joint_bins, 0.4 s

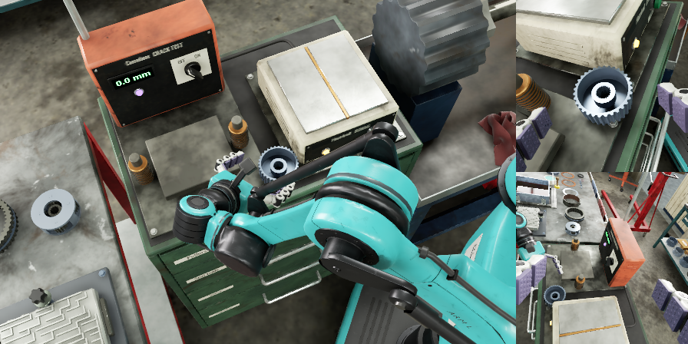R joints 45 -26 93 60 72 95, 428 -278 501, 80 36 -48, 45 -89 7, 116. L joints -4 57 151 54 96 85, 546 -65 79, -17 -79 -58, -98 20 0, 116. Torso joints 305. Camera 326 383 1007, 22 -42 -88, -92 -38 -5

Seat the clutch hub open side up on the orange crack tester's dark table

128 128 128 128 128 128 255 113 148 143 129 116 137 255 128
